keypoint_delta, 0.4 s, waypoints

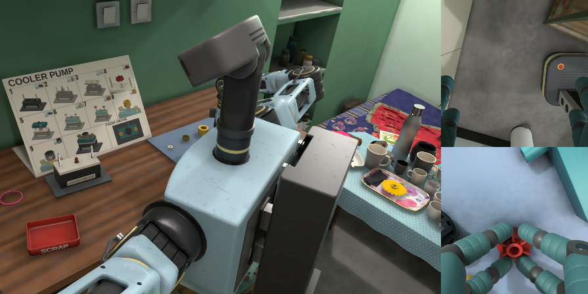R 90 788 1261, 0 100 1, 11 1 -99, 4, tips 20 -9 128, 19 11 129, -19 9 129, -19 -10 129. L -399 590 314, 0 100 0, 44 0 90, 112, tips 19 66 131, 19 -66 131, -19 -66 131, -19 66 131. Base. Camera 811, 6 55 84, 99 -11 0

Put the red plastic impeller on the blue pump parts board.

R500500500495500548505501452t498475503i500523502m500524502r500476502 L500500499500500501500500501 B500500500
